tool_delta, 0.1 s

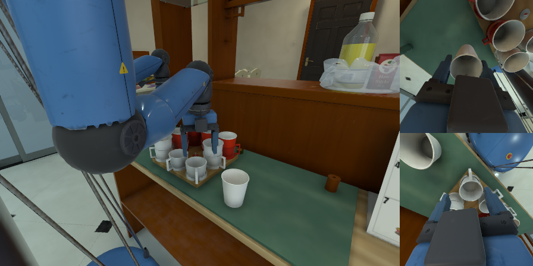R -5 264 498, 0 100 0, -99 0 -16, 82. L -158 221 783, 1 100 1, 6 1 -100, 66. Base. Camera 393, -1 38 92, 100 2 0

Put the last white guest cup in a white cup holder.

R525481491500500471500 L512539477500501500499 B500500500
